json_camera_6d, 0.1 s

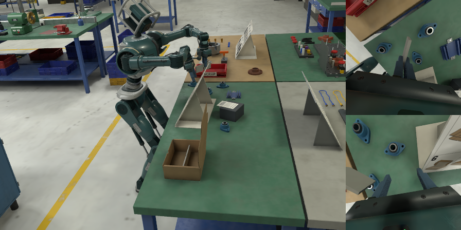R 153 -265 2346, 34 86 38, -18 46 -87, 70. L 235 -368 2426, 9 88 46, 60 32 -73, 5. Base. Camera 986, -8 -88 -46
{"right": {"position": [0.153, -0.265, 2.346], "rotation": [0.923, -0.225, -0.313, -0.184, 0.456, -0.871], "gripper": 0.070}, "left": {"position": [0.235, -0.368, 2.426], "rotation": [0.794, -0.342, 0.502, 0.601, 0.318, -0.733], "gripper": 0.005}, "base": [0.000, 0.000, 0.000]}

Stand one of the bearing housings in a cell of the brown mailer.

{"right": {"position": [0.181, -0.263, 2.357], "rotation": [0.926, -0.233, -0.298, -0.167, 0.456, -0.874], "gripper": 0.070}, "left": {"position": [0.200, -0.383, 2.452], "rotation": [0.879, -0.280, 0.385, 0.470, 0.375, -0.799], "gripper": 0.000}, "base": [0.000, 0.000, 0.000]}
